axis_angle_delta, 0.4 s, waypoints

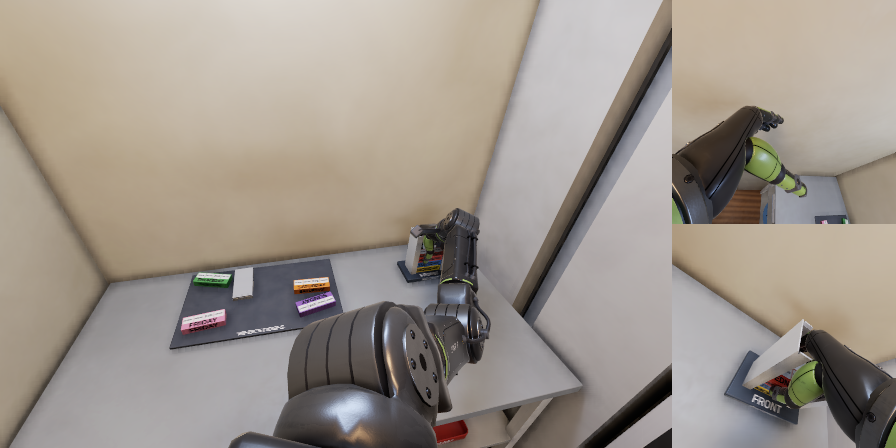R -91 -827 876, 4 -8 -100, 35 -93 9, 36, tips 14 18 124, 24 69 126, 6 70 125, -10 43 56, -22 42 51. L 432 44 1546, 43 -68 -59, -80 -59 10, 96, tips 15 12 123, 21 -106 124, 4 -106 125, -13 -107 122, -28 -104 102. Base. Head -79 33. Camera 36 -90 1448, 16 -82 -55, -98 -19 0

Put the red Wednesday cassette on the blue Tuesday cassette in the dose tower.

right position: 0.0 0.1 3.7; rotation: 0.26 0.08 -0.96 0.2; gripper: 6.2; thumb: 0.1 -1.0 0.0; index: 0.0 1.5 0.0; middle: 0.0 1.5 0.0; ring: 0.0 -0.1 0.3; little: 0.0 -0.1 0.3
left position: 0.0 0.0 0.0; rotation: -0.33 0.94 -0.09 0.1
base: 0.0 0.0 0.0
head: 0.1 0.0
